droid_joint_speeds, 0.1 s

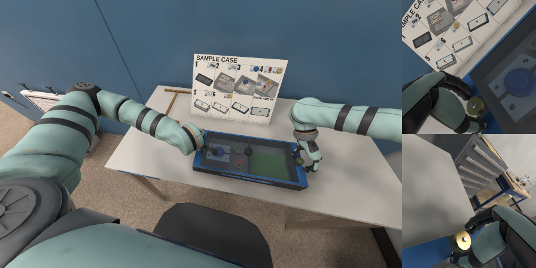R joints 85 57 -96 95 145 -124 -121, 417 -284 921, 0 0 -100, -79 -61 0, 45, tips 13 11 104, 18 68 105, 3 69 105. L joints 76 51 -87 131 68 -105 142, 402 106 921, 0 -1 -100, -100 -9 0, 44, tips 13 -11 105, 18 -68 105, 3 -68 106. Torso joints 281. Base. Head 14 49. Camera 113 19 1401, 57 16 -80, 25 -97 -2

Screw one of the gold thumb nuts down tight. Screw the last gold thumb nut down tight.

[-0.04, 0.01, 0.06, 0.09, -0.17, -0.10, -0.21, 0.57, 0.000, 0.000, 0.000, 0.000, 0.000, 0.000, 0.000, 0.000, 0.000, 0.05, -0.14, -0.02, -0.07, 0.31, -0.34, 0.52, 0.56, 0.000, 0.000, 0.000, 0.000, 0.000, 0.000, 0.000, 0.000, 0.000, 0.000, 0.000, 0.000, 0.00, 0.00, 0.00]
